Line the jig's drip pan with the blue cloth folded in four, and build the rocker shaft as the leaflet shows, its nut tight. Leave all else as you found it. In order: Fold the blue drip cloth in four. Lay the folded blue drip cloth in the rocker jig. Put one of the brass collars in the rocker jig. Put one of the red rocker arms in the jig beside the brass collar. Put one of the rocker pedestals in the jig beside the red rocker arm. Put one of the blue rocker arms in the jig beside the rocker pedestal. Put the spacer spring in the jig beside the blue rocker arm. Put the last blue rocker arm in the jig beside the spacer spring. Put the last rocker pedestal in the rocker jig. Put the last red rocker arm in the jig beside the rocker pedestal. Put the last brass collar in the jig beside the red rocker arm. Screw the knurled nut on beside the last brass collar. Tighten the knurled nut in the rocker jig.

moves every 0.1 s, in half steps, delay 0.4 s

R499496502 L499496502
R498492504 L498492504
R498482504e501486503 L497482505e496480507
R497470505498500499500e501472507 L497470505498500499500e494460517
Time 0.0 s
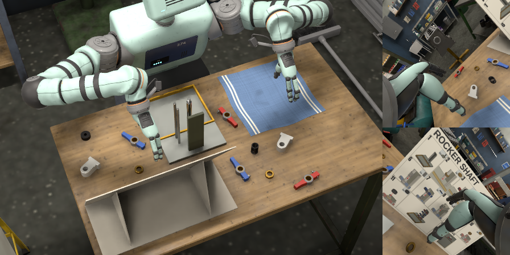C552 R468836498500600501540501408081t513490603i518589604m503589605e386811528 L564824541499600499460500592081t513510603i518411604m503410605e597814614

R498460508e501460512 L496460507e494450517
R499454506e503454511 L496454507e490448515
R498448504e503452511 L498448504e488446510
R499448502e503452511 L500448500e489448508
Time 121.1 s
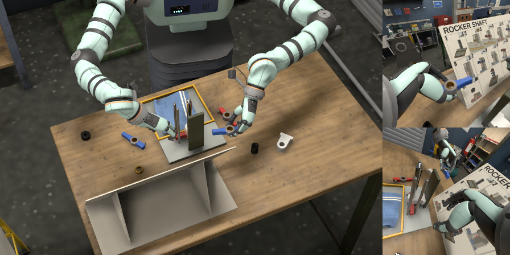C552 R474845516509597524593501463043t513511605i518567605m503567605e412828573 L523842518441579483473500596015t513481604i512445605m505462552e597813599

L427482552504492493500
L446498542
L470504526501500496500
L489506514
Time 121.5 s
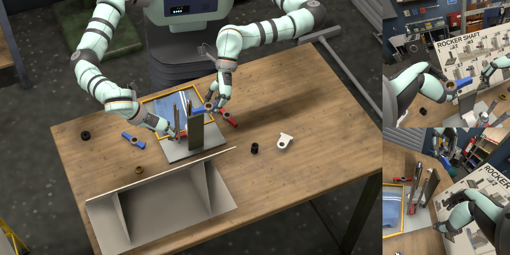C552 R474845516509597524593501463043t513511605i518567605m503567605e413828573 L507828528449582475457500590015t513481604i512445605m505462552e586800594

L498502508
hold
hold
hold
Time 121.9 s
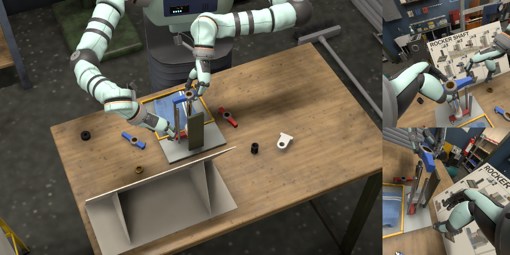C552 R474845516509597524593501463043t513511605i518567605m503567605e413828572 L495828537453585475453501588015t513481604i512445605m505462552e575794591

L503498507501500506500
L504502509500502510500
L504506509498502508500e516508503
L503512507499500506500e506512499
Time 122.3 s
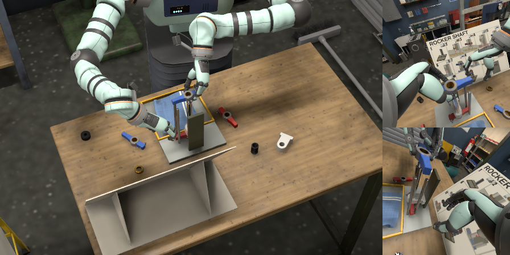C552 R474845516509597524593501463043t513511605i518567605m503567605e413828573 L494828537454585475453501588015t513481604i512445605m505462552e575794591

L503516505e503518497
L503520503e503520497
L502520502e499518496
L500522502e497518495
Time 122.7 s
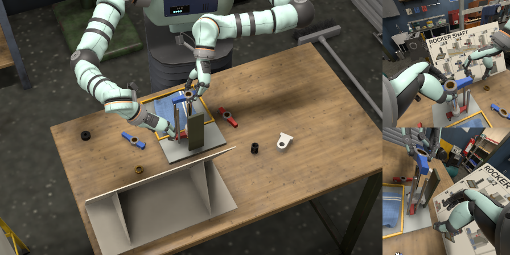C552 R474845516509597524593501463043t513511605i518567605m503567605e412828573 L494830538449582475454499589015t513481604i512445605m505462552e577795591

L499532504e501520496
L499544504e497532493
L501554506e499540494
L501562506e499544494
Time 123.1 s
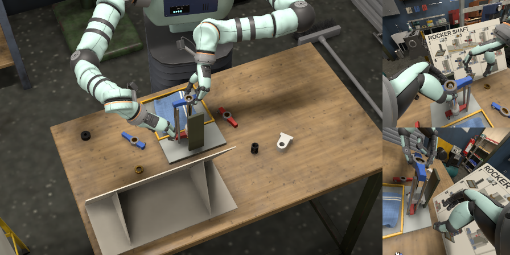C552 R474845516509597524593501463043t513511605i518567605m503567605e412828573 L495835538448582475454498589014t513480604i512445605m505462552e578798591

L501564506e499546496
L500566508e497548495
L500558508e498542498
L500550508e498538500
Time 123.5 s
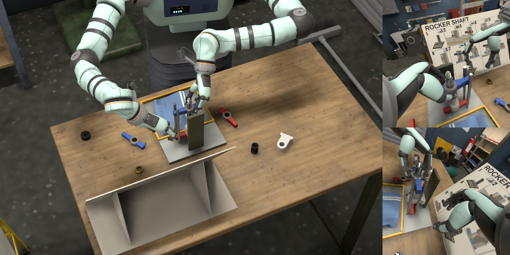C552 R474845516509597524593501463043t513511605i518567605m503567605e412828573 L495846538448582475454498589014t513480604i512444605m505462552e578804590

L501532506e498526500
L499516506
L499506504
hold
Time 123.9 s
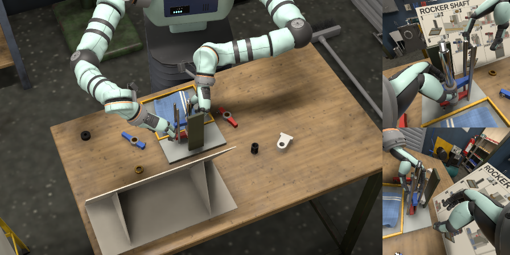C552 R474845516509597524593501463043t513511605i518567605m503567605e412829573 L495860539448582475454498589014t513479604i512443606m505462552e578814589

hold
hold
Lt500494499i501508498
Lt500501500i500501500
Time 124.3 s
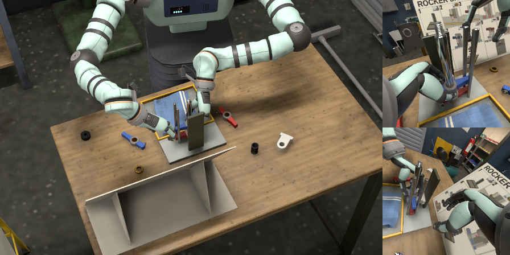C552 R474845516509597524593501463043t513511605i518567605m503567605e412828573 L495864539448582475454498589014t513479604i512443606m505462552e577817589

Li500499500
Lt500502500i500499500
L501498504t500502500i500499500
Lt500503500i500498500
Lt500503500i501496499m500501504
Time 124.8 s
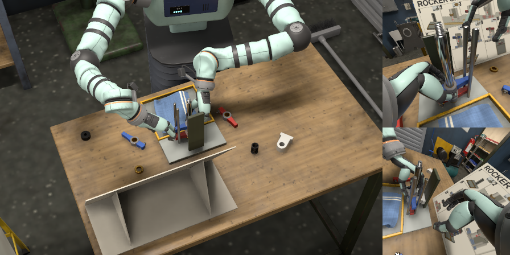C552 R474845516509597524593501463043t513511605i518567605m503567605e412828573 L494864539448582475454498589015t513479604i512442606m505462552e577817589

Lm500501505
Li501498499
Li500501500m500500505
L505490503m500500505
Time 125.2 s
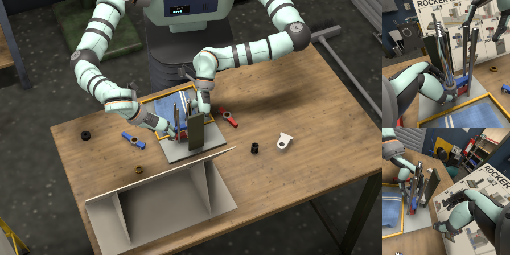C552 R474845516509597524593501463043t513511605i518567605m503567605e412828572 L494864539448582475454498589018t513481604i512439606m505462552e577817589

L511478506
L524466513m500500503
L539460519
L555462520
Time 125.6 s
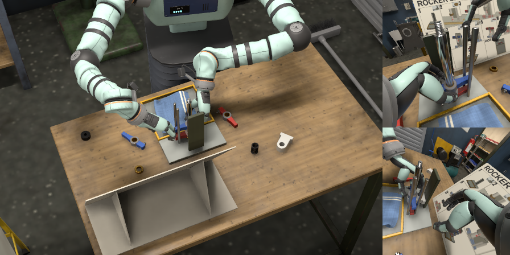C552 R474845516509597524593501463043t513511605i518567605m503567605e412828572 L494864539448582475454498589021t513483604i513436605m505463558e577817589

L571470520500502498500
L589482515e574482547
L603496508500502498500e581488559
L611508499501502496500
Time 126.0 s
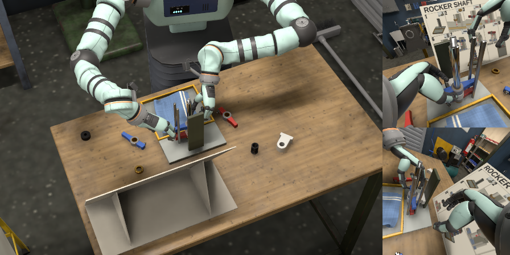C552 R474845516509597524593501463043t513511605i518567605m503567605e412828572 L499858541448582475454498589020t513483604i513438605m505463562e583813591

L612516491503504497500
L609522487503504497500
L604526482501502496500
L603528477501502496500
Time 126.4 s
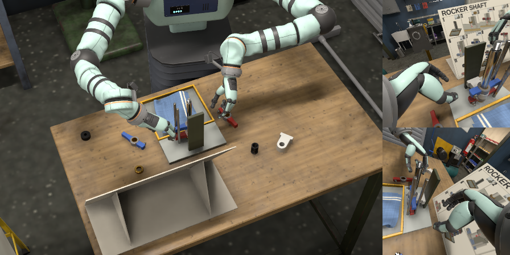C552 R474845516509597524593501463043t513511605i518567605m503567605e412828572 L518855544449582475455499589020t513483604i513438605m505463562e599809601

L607528476501502496500e528498543
L607528476501502496500e523496538
L603526477501504496500e516500528
L584522481e509502516
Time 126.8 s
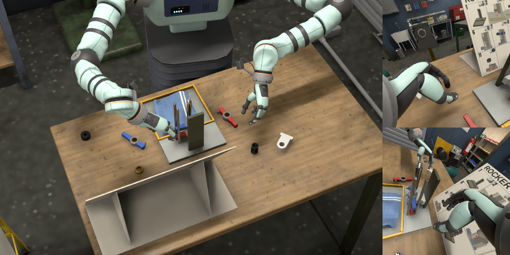C552 R474845516509597524593501463043t513511605i518567605m503567605e412828572 L542860540450584478457499590020t513483604i513438605m505463562e613811615

L556514486498500498500
L530504494498500498500
L510500500
hold
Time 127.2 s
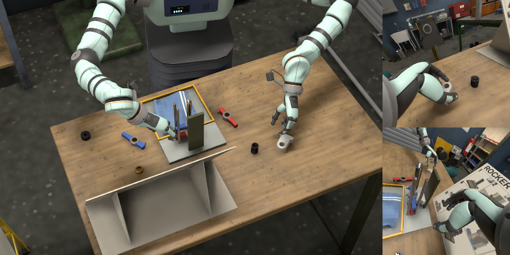C552 R474845516509597524593501463043t513511605i518567605m503567605e413828572 L566867535452585480460499592020t513483604i513438605m505463562e619810624

hold
hold
hold
L498496502
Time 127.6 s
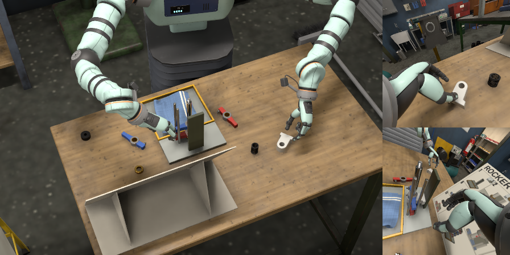C552 R474845516509597524593501463043t513511605i518567605m503567605e413828573 L574869532453586480460500592020t513483604i513438605m505463562e620810626

L496496501
hold
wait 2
R498488502 L496494501e500518500
R498478502e506476501 L496484501e501542504
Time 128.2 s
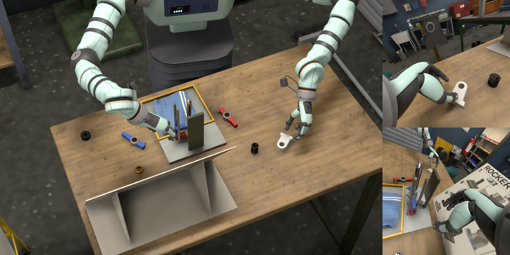C552 R474845516509597524593501463043t513511605i518567605m503567605e413828573 L574869532453586480460500592020t513483604i513438605m505463562e620810626

R500476502e508472502 L498480502e500554510
R500486502e508482502 Le496558507
R500496502 L500498502e495546503
Le496524499
hold
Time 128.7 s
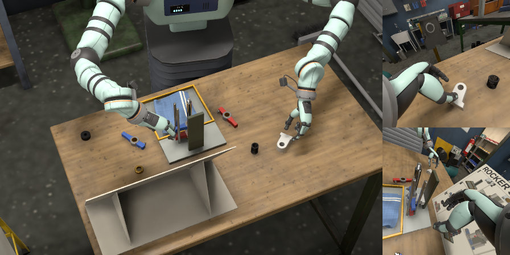C552 R474843516509597524593501463043t513511605i518567605m503567605e413826573 L573868532453586480460500592020t513483604i513438605m505463562e620814627

hold
hold
L499496504 B501496502
B503487508
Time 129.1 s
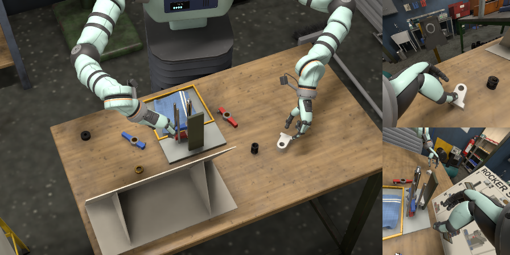C552 R474842516509597524593501463043t513511605i518567605m503567605e413823573 L574867532453586480460500592020t513483604i513438605m505463562e620823629

B506475516
B508463523
B510454529
B513447534
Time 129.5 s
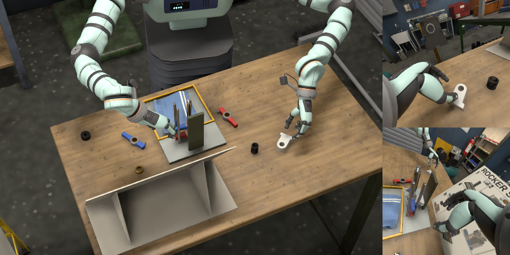C552 R474842516508597524593501463043t513511605i518567605m503567605e413823573 L574867532453586479460500592020t513483604i513438605m505463562e619823629

B514442537
B515440538
B514441537
B513445534
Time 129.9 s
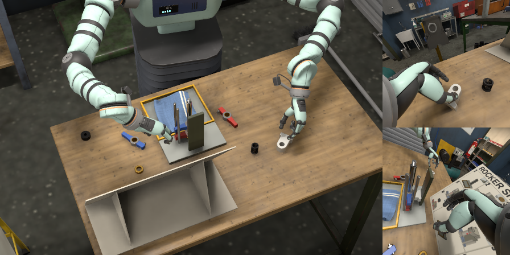C552 R470842509507597525595501470043t513511605i518567605m503567605e405824562 L568867532454586476454500589020t513483604i513438605m505463562e607823631

B512451530
B509460525
B506472518
B504484510
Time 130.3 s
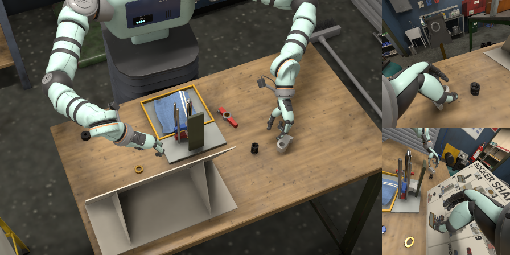C552 R464842497504597526598501481043t513511605i518567605m503567605e394823542 L559867531457586471444500583020t513483604i513438605m505463562e587823635

hold
hold
hold
hold
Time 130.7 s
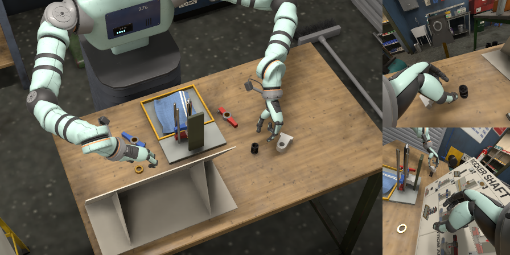C552 R460842488503597526599501488043t513511605i518567605m503567605e387823528 L552867529460586468438500578020t513483604i513438605m505463562e573823635

hold
hold
hold
hold
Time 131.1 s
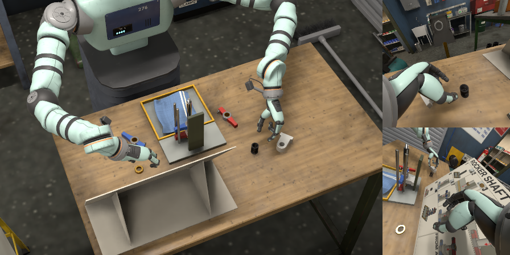C552 R461842488502597526599501489043t513511605i518567605m503567605e387823527 L553867530460586468437500578020t513483604i513438605m505463562e572823635

L490508497
L482520491
L479526489
L479528489
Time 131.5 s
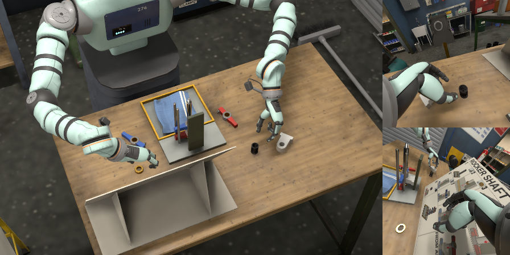C552 R461842488502597526599501489043t513511605i518567605m503567605e387823527 L552867529460586468437500578020t513483604i513438605m505463562e572823635

L482528491499502497500
L486524493
L489518494500500500500
L494510499
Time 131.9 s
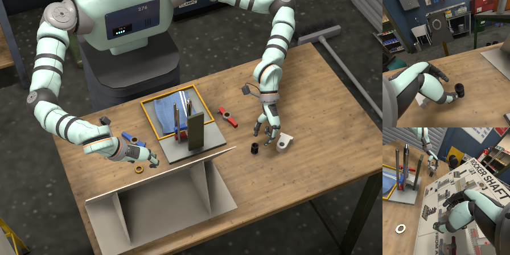C552 R461842488502597526599501489043t513511605i518567605m503567605e387823527 L550871528460586468437500578020t513483604i513438605m505463562e571826633

L496504500
hold
hold
hold
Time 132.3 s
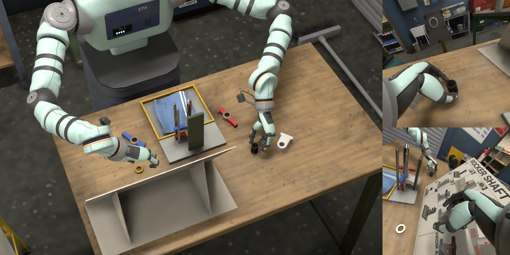C552 R461842488502597526599501489043t513511605i518567605m503567605e387823527 L547877526460586468438500578020t513483604i513438605m505463562e569830630

Lt500495500i500505500
hold
Li500505500
Lt500496500i500505500
Lt500496500i500505500
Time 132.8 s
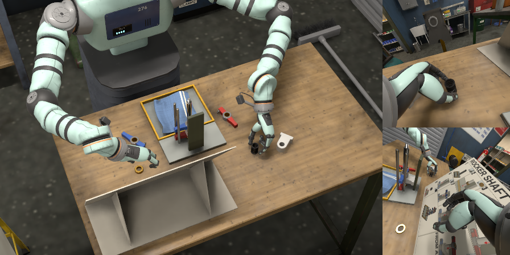C552 R461842488502597526599501489043t513511605i518567605m503567605e387823527 L546878525460586468438500578020t513483604i513438605m505463562e569831630

Lt500496500i500505500
Lt500499500i500502500
Lt500496498i501505498m500500499
Lt500491497i501509497m500500497
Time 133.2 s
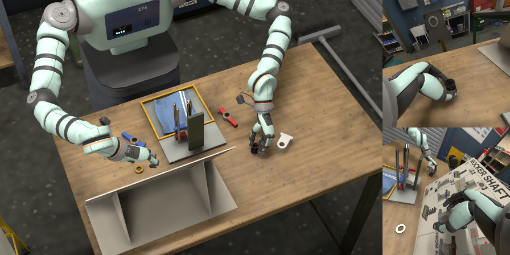C552 R461842488502597526599501489043t513511605i518567605m503567605e387823527 L546878525460586468438500578012t513478604i513444605m506463562e569831630

Lt501489497i502510497
Lm500500497
Lm500500497
Li501510497
Lm500500497
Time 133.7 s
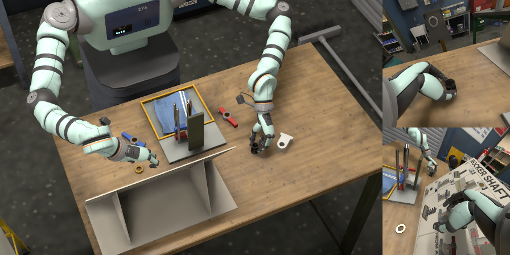C552 R461842488502597526599501489043t513511605i518567605m503567605e387823527 L546878525460586468438500578010t513477604i513446605m506463561e569831630

hold
hold
L498482504m500500498
L498468504
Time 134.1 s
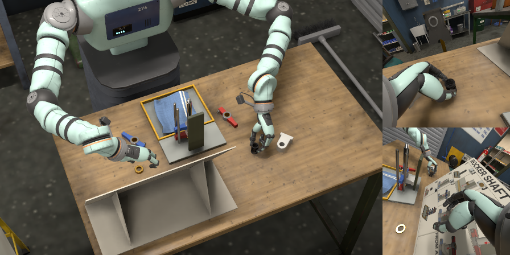C552 R461842488502597526599501489043t513511605i518567605m503567605e387823527 L546878525460586468438500578009t513476604i514446605m506463558e569831630

L498468504
L498474504m500499498
L497484501
L497492501
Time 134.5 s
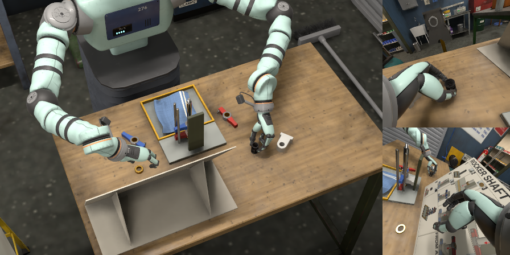C552 R461842488502597526599501489043t513511605i518567605m503567605e387823527 L546877525460586468438500578009t513476604i513446605m506463555e569830630

hold
hold
R492506523497488501500 L483472507
R488514545494474499500 L462446512500498500500
